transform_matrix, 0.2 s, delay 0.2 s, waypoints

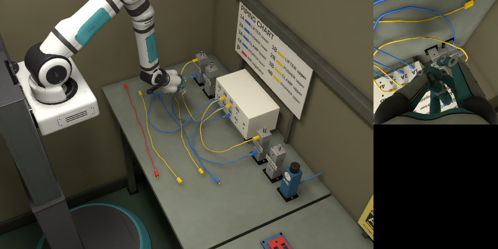R 597 113 139, 66 25 -71, 66 25 71, 24, tips 0 32 90, 15 -4 147, -3 -11 124, 8 -14 107, -15 -5 147. Base. Camera -77 -1137 1398, 34 60 -73, 87 -49 0
matrix: -0.354 0.661 0.662 0.597 0.935 0.248 0.254 0.113 0.004 0.709 -0.705 0.139; gripper: 0.024; thumb: 0.000 0.032 0.090; index: 0.015 -0.004 0.147; middle: -0.003 -0.011 0.124; ring: 0.008 -0.014 0.107; little: -0.015 -0.005 0.147
base: 0.000 0.000 0.000

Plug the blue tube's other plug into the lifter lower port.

matrix: -0.624 0.549 0.556 0.543 0.781 0.432 0.450 0.180 0.007 0.715 -0.699 0.136; gripper: 0.030; thumb: 0.000 0.028 0.100; index: 0.015 -0.005 0.147; middle: -0.012 -0.016 0.111; ring: 0.012 -0.016 0.094; little: -0.015 -0.004 0.147
